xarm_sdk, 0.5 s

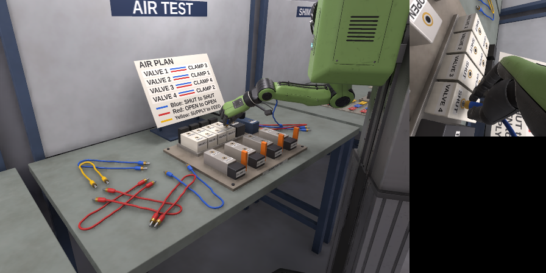R 396 -311 952, 34 -58 -74, 84 54 -3, 0, tips 16 37 125, 23 61 128, 6 34 90, -10 40 106. Base. Camera 217 802 1361, 22 -89 -39, -97 -25 0
arm.set_servo_cartesian([396.3, -311.1, 952.2, -177.4, 42.1, 124.6])
arm.set_gripper_position(0)
arm.move_thumb(16.1, 36.8, 125.2)
arm.move_index(22.6, 61.0, 127.8)
arm.move_middle(5.5, 33.6, 90.1)
arm.move_ring(-10.4, 39.7, 105.7)
base.move(0.0, 0.0, 0.0)

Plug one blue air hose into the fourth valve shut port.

arm.set_servo_cartesian([396.7, -313.3, 951.0, -175.5, 42.3, 126.0])
arm.set_gripper_position(2)
arm.move_thumb(14.4, 52.5, 119.8)
arm.move_index(21.5, 50.9, 125.0)
arm.move_middle(5.7, 33.4, 91.5)
arm.move_ring(-9.6, 35.3, 101.1)
